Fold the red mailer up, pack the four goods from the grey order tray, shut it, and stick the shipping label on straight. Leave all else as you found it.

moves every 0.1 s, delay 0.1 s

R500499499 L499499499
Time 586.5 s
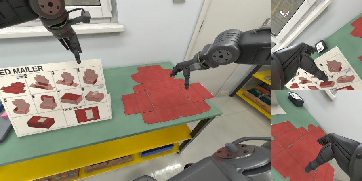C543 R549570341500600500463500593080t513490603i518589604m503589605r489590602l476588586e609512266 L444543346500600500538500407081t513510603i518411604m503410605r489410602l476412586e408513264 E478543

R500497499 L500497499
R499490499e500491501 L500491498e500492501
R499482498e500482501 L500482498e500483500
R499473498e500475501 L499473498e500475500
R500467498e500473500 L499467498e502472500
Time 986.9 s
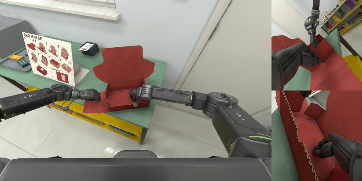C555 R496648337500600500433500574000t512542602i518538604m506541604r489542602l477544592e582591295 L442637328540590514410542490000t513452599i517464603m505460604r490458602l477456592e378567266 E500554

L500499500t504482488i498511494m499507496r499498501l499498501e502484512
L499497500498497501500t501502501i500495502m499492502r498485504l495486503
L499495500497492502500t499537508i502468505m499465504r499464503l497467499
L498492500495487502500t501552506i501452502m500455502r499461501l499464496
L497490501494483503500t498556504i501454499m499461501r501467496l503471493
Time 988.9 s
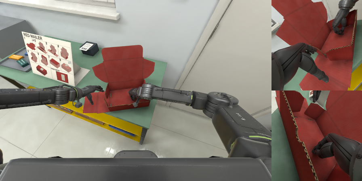C555 R496647337500600500433500574000t512542602i518538604m506541604r489542602l477544592e582591295 L441633332522597506451516414081t513510603i517412605m503411605r489410602l477415587e378547270 E500554

Re499503499 L506507502492481497500e500519500
L507507502493481497500
L507508503493481496500
L507508503493480496500e503517504
L507508503493480496500
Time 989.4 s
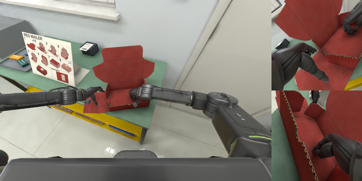C555 R496648337500600500433500574000t512542602i518538604m506541604r489542602l477544592e582591295 L444636333525597501478507403081t513510603i517412605m503411605r489410602l477415587e378554271 E500554

L506507502494482497500
L505505502495486497500
L503503501497491498500
hold
hold
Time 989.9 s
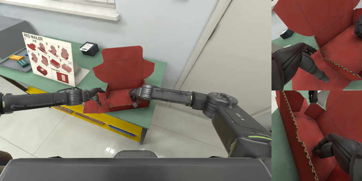C555 R496648337500600500433500574000t512542602i518538604m506541604r489542602l477544592e582591295 L446639334529596499500500400081t513510603i517412605m503411605r489410602l477415587e380559273 E500554

L501500500
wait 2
L504500500
L509500501
L514500502
L519500503
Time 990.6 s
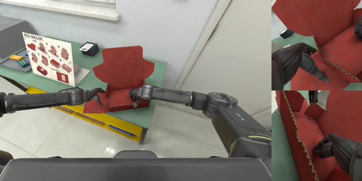C555 R496648337500600500433500574000t512542602i518538604m506541604r489542602l477544592e582591295 L448640335529596500500500400081t513510603i517412605m503411605r489410602l477415587e381560274 E500554

L520501503
L521501502
L521500502e512503517
L522500502i501498499
L522501502
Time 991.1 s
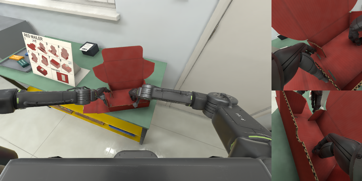C555 R496648337500600500433500574000t512542602i518538604m506541604r489542602l477544592e582591295 L456640336529596500500500400081t512510603i517412605m503411605r489410602l477415587e385561280 E500554

L522501502
L522501502t501501500
L522500503
L522500503i502495498
L522500503t503500500i502494498
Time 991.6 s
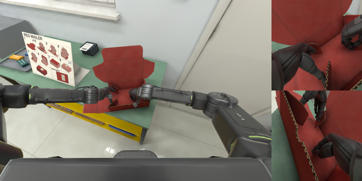C555 R496647337500600500433500574000t512542602i518538604m506541604r489542602l477544592e582591295 L465640337529596500500499400081t511511603i517414605m503411605r489410602l477415587e390563286 E500554

L519500502
L515500501i501494498
L509499501
Li500498499
Li499499500
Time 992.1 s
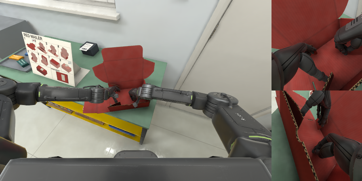C555 R496647337500600500433500574000t512542602i518538604m506541604r489542602l477544592e582591295 L471640338529596499500499400081t513510603i519408603m503411605r489410602l477414587e394565291 E500554

Li499500500
Li499500500
hold
Li499501500l500498499
hold
Li500501500
Lt501501499
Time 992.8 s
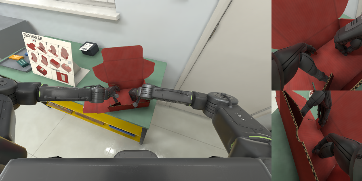C555 R496647337500600500433500574000t512542602i518538604m506541604r489542602l477544592e582591295 L471640338529596500500500400081t513510603i517410604m503411605r489410602l477413586e394565291 E500554

Lm500499500
Lt501500499
Lt501500500
Lt501498500
hold
Lt501497500
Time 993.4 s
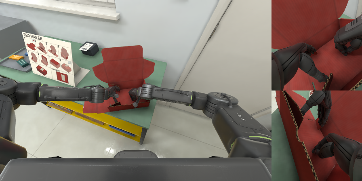C555 R496647337500600500433500574000t512542602i518538604m506541604r489542602l477544592e582591295 L471640338529596500500500400081t514510603i518410604m503411605r489410602l476412586e394565291 E500554

Lt501497501
hold
hold
hold
Lt500501499
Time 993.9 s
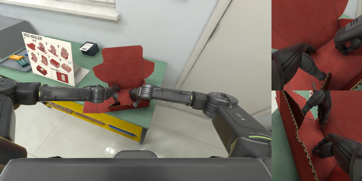C555 R496647337500600500433500574000t512542602i518538604m506541604r489542602l477544592e582591295 L471640338529596500500500400081t514505604i518410604m503411605r489410602l476412586e394565291 E500554

hold
hold
Lt500501500m500499500
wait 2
Lt500501500
hold
L497500499e500496501
L493500499
L486500498
L481500497
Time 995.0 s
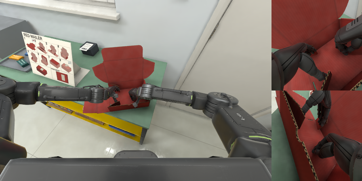C555 R496647337500600500433500574000t512542602i518538604m506541604r489542602l477544592e582591295 L470639338529596500500500400081t514505603i518410604m503410605r489410602l476412586e394564291 E500554

L479499497
L478499497t499501500
L478499497m500501500
L477500497
L477499496t500503500
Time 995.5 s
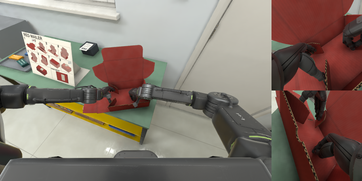C555 R496647337500600500433500574000t512542602i518538604m506541604r489542602l477544592e582591295 L461639337529596500500500400081t513506603i518411604m503410605r489410602l476412586e388562285 E500554

L477499495t500504500
L477497494502502501500
L478495493504504502500t500502500e487492481
L479493492506506503500
L480493492506507503500
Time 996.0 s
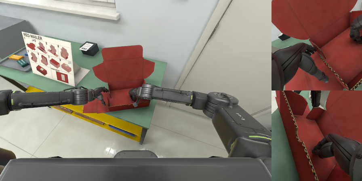C555 R496647337500600500433500574000t512542602i518538604m506541604r489542602l477544592e582591295 L451638335529596501498502400081t512510603i518411604m503411605r489410602l476412586e382560277 E500554

L483494493506506503500
L487495494505505502500
L492497496503503502500
L497498498501502501500
hold
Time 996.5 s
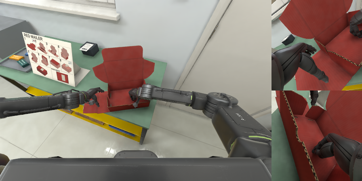C555 R496648337500600500433500574000t512542602i518538604m506541604r489542602l477544592e582591295 L444637332525597507490509401081t512511603i518411604m503411605r489410602l476412586e378559269 E500554

hold
hold
Le499504498
Le498512493
Le497518488
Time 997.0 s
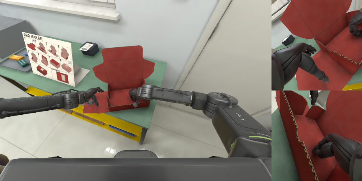C555 R496647337500600500433500574000t512542602i518538604m506541604r489542602l477544592e582591295 L444636332525597506489509401081t512511603i518411604m503411605r489410602l476412586e378558269 E500554

Le498521486
Le498521485
Le499521485
Le500522486
Le501522486
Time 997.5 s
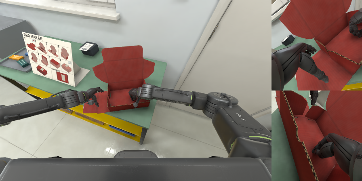C555 R496648337500600500433500574000t512542602i518538604m506541604r489542602l477544592e582591295 L444636332525597506489509401081t512511603i518411604m503411605r489410602l476412586e377567263 E500554

Le502523486
Le503523485
Le504525485
Le506527484
Le508530483
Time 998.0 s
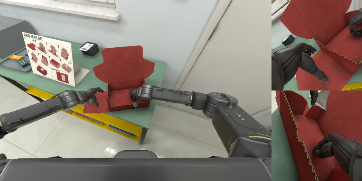C555 R496648337500600500433500574000t512542602i518538604m506541604r489542602l477544592e582591295 L444636332525597506489509401081t512511603i518411604m503411605r489410602l476412586e377576257 E500554

Le511533481
Le514537480
Le519541479
L496499497502501500500e516534475
L485496489507505501500
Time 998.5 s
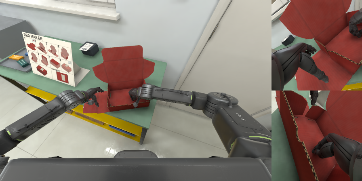C555 R496648337500600500433500574000t512542602i518538604m506541604r489542602l477544592e582591295 L444636332525597506489509401081t512511603i518411604m503411605r489410602l476412586e382590249 E500554

L475493482511509501500
L469490477514511502500
L468489476515512501500
L469489477514512501500
L472490478513513501500
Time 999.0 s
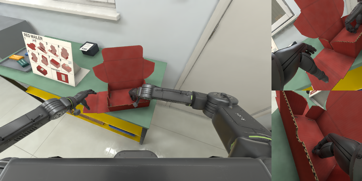C555 R496648337500600500433500574000t512542602i518538604m506541604r489542602l477544592e582591295 L432633325525595519476526406081t512511603i518411604m503411605r489410602l476412586e376581236 E500554

L474493478513513501500
L474496478514513500500
L474503479515512498500e499484480
L475510479516512496500
L477516479515512495500e506515479
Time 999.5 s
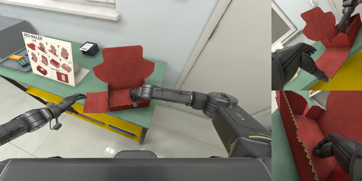C555 R496648337500600500433500574000t512542602i518538604m506541604r489542602l477544592e582591295 L421631317531589534461545420081t512511603i518411604m503411605r489410602l476412586e372563229 E500554

L478520478515512495500
L479521479516512495500
L479520479516512495500
L480521480515511495500
L483523482513510495500
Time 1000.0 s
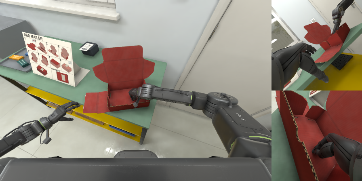C555 R496648337500600500433500574000t512542602i518538604m506541604r489542602l477544592e582591295 L411639309544576547452565441081t512511603i518411604m503411605r489410602l476412586e374571222 E500554

L490530486510507495500
L497535490508505495500
L502539493506503495500
L506540494505502495500
L512536501503502496500
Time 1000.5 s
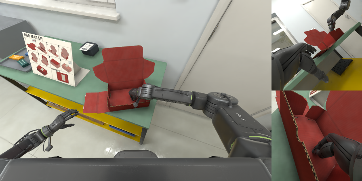C555 R496648337500600500433500574000t512542602i518538604m506541604r489542602l477544592e582591295 L408652304554565553453576455081t512511603i518411604m503411605r489410602l476412586e380586223 E500554

L519530509
L524518518
L526507523
L520500518
hold
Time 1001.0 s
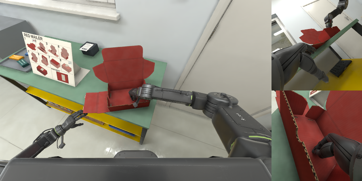C555 R496648337500600500433500574000t512542602i518538604m506541604r489542602l477544592e582591295 L416662309557562554455578457081t512511603i518411604m503411605r489410602l476412586e388600229 E500554

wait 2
L501499500
hold
L501495501500501501500
L501488502499502502500
L502480503498504503500
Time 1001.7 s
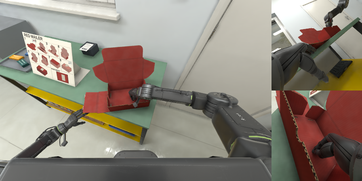C555 R496648337500600500433500574000t512542602i518538604m506541604r489542602l477544592e582591295 L418661311557562553455578457081t512511603i518411604m503411605r489410602l476412586e388600229 E500554

L502476504498505504500
L501474504498505505500
L501474505498505505500
L503475505497505505500m500499500
L506475505497506506500
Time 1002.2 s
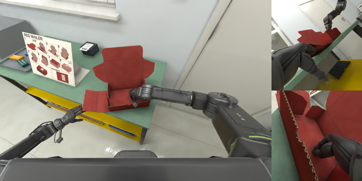C555 R496648337500600500433500574000t512542602i518538604m506541604r489542602l477544592e582591295 L418652313556567548447574458081t512511603i518411604m503411605r489410602l476412586e382591230 E500554

L508475505497507507500
L509474506497507508500
L510474507498507508500
L510475508498507509500
L511476509498508509500
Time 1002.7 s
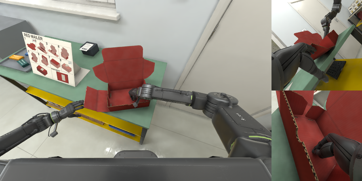C555 R496648337500600500433500574000t512542602i518538604m506541604r489542602l477544592e582591295 L421642315553575540436566460081t512510603i518411604m503411606r489410602l476412586e376579233 E500554

L513477510497508510500m500498499
L513477510497508511500
L513477510498508511500
L510481508498507510500
L507488505
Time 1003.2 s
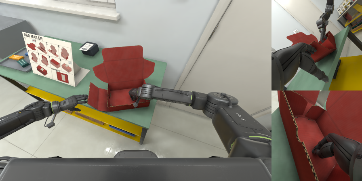C555 R496648337500600500433500574000t512542602i518538604m506541604r489542602l477544592e582591295 L426633319545584531423554466081t512510603i518411604m503410605r489410602l476412586e372568240 E500554

L503494502
Li500500499m500499500
L501499500i500501500
Li500501501
L502499500i500500501
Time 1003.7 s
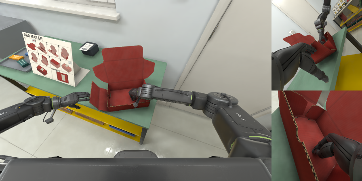C555 R496648337500600500433500574000t512542602i518538604m506541604r489542602l477544592e582591295 L427630320541587529419549469081t512510603i518412603m503410605r489410602l476412586e372566242 E500554

L506496503500502503500i500499500m500499500
L511492506499504506500
L515488508499506509500
L517486509499507510500
L518486510499507510500
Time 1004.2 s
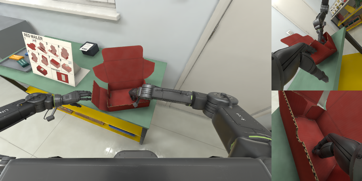C555 R496648337500600500433500574000t512542602i518538604m506541604r489542602l477544592e582591295 L429628321538589526415544472081t512510603i518413605m504410605r489410602l476412586e372566243 E500554

L517486510498506510500
L518488510499506510500
L519490510500505509500
L519492510501505509500
L520494510501505508500m499499500
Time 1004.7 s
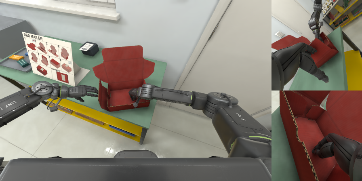C555 R496648337500600500433500574000t512542602i518538604m506541604r489542602l477544592e582591295 L436623325527594522407531480081t512510603i518413605m504411605r489410602l476412586e374570249 E500554

L520495510500505507500
L521497510500505505500
L521499509500504503500
L521501507501503501500
L521502507501503500500
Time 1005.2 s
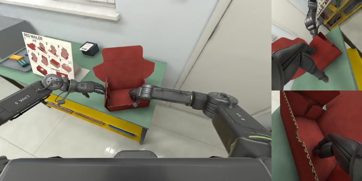C555 R496648337500600500433500574000t512542602i518538604m506541604r489542602l477544592e582591295 L444621330519596520403522487081t512510603i518413605m503411605r489410602l476412586e377576257 E500554

L521503507m500498500
L515502505500502499500
L509501502
Lm500496499
hold
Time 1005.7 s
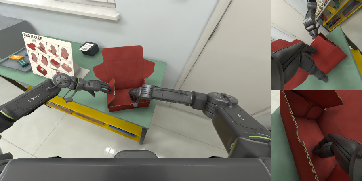C555 R496648337500600500433500574000t512542602i518538604m506541604r489542602l477544592e582591295 L451622332521596520403523490081t512510603i518413605m503412606r489410602l476412586e381580261 E500554

hold
L506502501500500499500t500495501i500504500m500503499r500506500l500504502
L510504502500500497500t500490501i500510500m500509499r500511500l500508504
L513506502500501496500t500489501i500510500m500512500r500513500l500508504
L514507503500501495500t500492500m500507500r500506500l500506503
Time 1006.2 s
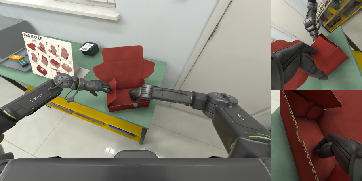C555 R496648337500600500433500574000t512542602i518538604m506541604r489542602l477544592e582591295 L453623333523595520404526490072t513504604i517420607m503418605r489418602l477418589e381581262 E500554

L514507503500501495500t500495500i500501499m500506500r500506500l500505502
L514507503500500495500t500498500m500501500r500503500
L513508503500500496500t500489500i500504500m500504500
L511510502500500496500t501479499i500509500m500506500
L509512501500501496500t501476497i500512499m500508499
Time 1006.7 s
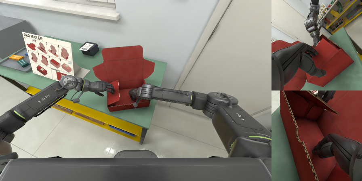C555 R496648337500600500433500574000t512542602i518538604m506541604r489542602l477544592e582591295 L459626334530593520406533491053t513493605i517429605m503425605r489425602l477424591e384586263 E500554

L507513501499501496500t500506500i500496500m500499500
L506514502i500492500
L507517501498500499500t499519501i501489500m500496501
L507522502497500503500t500521501i501493500
L507525502496499505500t500523501i501496500
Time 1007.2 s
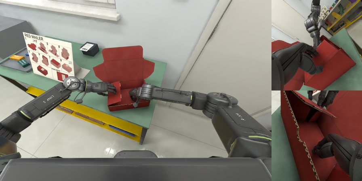C555 R496648338500600501433500574000t512542602i518539604m506541604r489542602l477544592e582591296 L461628335534592519407536491043t512481602i517425605m503426605r489425602l477424591e386589265 E500554

L506525503497500505500t501527501
L505514504t501513500i500501500
Lt501497500i499503500
Lt500491501i499504500
hold
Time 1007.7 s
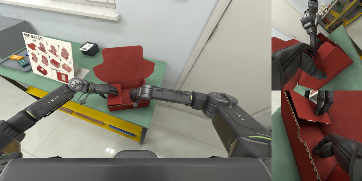C555 R496648337500600500433500574000t512541602i518538604m506541604r489542602l477544592e582591296 L462633335531594517406532490065t513501604i518423605m503425604r489425602l477424591e388591266 E500554

Li500504500
Lt500498500i500505500m501502502
L500503500
L500500500i500505500m501503502
L499497500i500505500
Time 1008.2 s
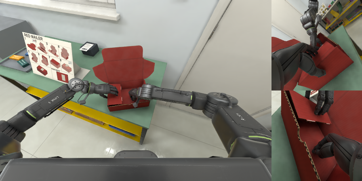C555 R496648337500600500433500574000t512541602i518538604m506541604r489542602l477544592e582591296 L462633335531594517406533490058t513495605i518425605m503425605r489425602l477424591e388591266 E500554

L498495499
L496494499m500502501
L495493498i500502501
L494493498m500501500
L495493499
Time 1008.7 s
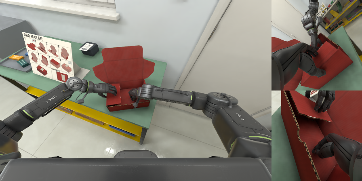C555 R496648337500600500433500574000t512541602i518538604m506541604r489542602l477544592e582591295 L461630334529594516406531490055t513495605i518428605m504427607r489425602l477424591e387589266 E500554

L496495499i499500500m500500499
L498497500i499500500m500499499
Li500499500m500498499
hold
hold
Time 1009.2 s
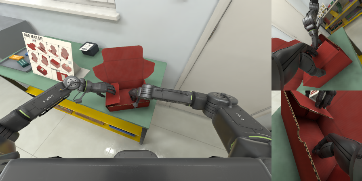C555 R496648337500600500433500574000t512541602i518538604m506541604r489542602l477544592e582591295 L459629334529594516405531490055t513495605i517427606m504427605r489425602l477424591e386588265 E500554

L501500500
hold
Li500499499
L501501500
hold
Li501500500
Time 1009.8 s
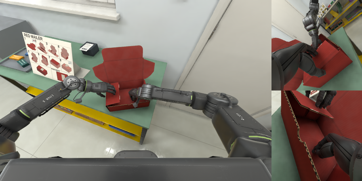C555 R496648337500600500433500574000t512541602i518538604m506541604r489542602l477544592e582591295 L459629334529594516405531490056t513495605i517426605m504426605r489425602l477424591e386588265 E500554

hold
hold
L501503501t500497500i500503501m500503500r500503500l500503501
L502505501500500499500t500492500i500506501m500502500
L502507501t501479498i499513500m500506500
L502508500500500499500t502467493i499520498m500509499l500501500
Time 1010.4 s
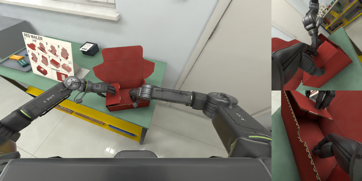C555 R496648337500600500433500574000t512541602i518538604m506541604r489542602l477544592e582591295 L460630334530594516406532490050t513491605i518428606m504428605r489428602l477426592e386588265 E500554

L502508500500500499500t500505500i500499500m500501500
L502509499t500513500m500497500
L504509500t500518501i501490500
L503509500t500509500i501494499
L502506500500500500500t500501500
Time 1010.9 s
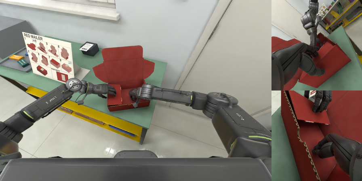C555 R496648337500600500433500574000t512541602i518538604m506541604r489542602l477544592e582591295 L460633334531594516406533490053t513494604i518428605m504429605r489428602l477427592e387590265 E500554

hold
hold
Li500502501
Lt500499500
Li499503501m500501501
L500501500t500495500i499500500m500500501r500504500l500504500
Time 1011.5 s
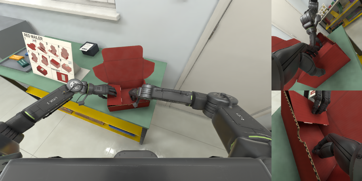C555 R496648337500600500433500574000t512541602i518538604m506541604r489542602l477544592e582591295 L460634334532593516406534490053t513493604i518427605m504428605r489428602l477427592e387591265 E500554

L499503500499500502500t500492500i500504500m500502500r500505500
L499505500498500502500t500492500i500504500r500504500
L499507500498500502500
L499508500t500496500i500505500m500504500r500503500l500503500
L499509500
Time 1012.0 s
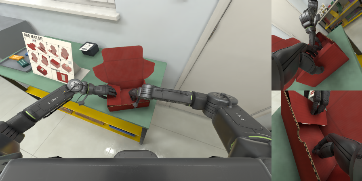C555 R496648337500600500433500574000t512541602i518538604m506541604r489542602l477544592e582591295 L460635334530594515406532490044t513485604i518428605m504429605r489433602l477431592e388591265 E500554

L499508500i500505500r500502500l500502500
Lt500495499i500506500m500504500r500503500l500503500
Lm500504500r500503500l500503500
Li500506499r500504500l500503500
Lt500496499m500504499r500501500l500502500
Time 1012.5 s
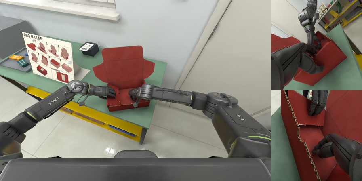C555 R496648337500600500433500574000t512541602i518538604m506541604r489542602l477544592e582591295 L459637334530594515406532490037t513482604i518432606m504433605r489437602l477436592e388591265 E500554

Lt501495500i500505500r500501500l500502500
Lt501497500i500503500m500502500
L500501501500500501500t501495500i499504500m500502500
L500502501499499503500t501494499i499505499m500503500l500501500
L499503501499499505500
L499504500499499506500i500505500m500504500l500501500
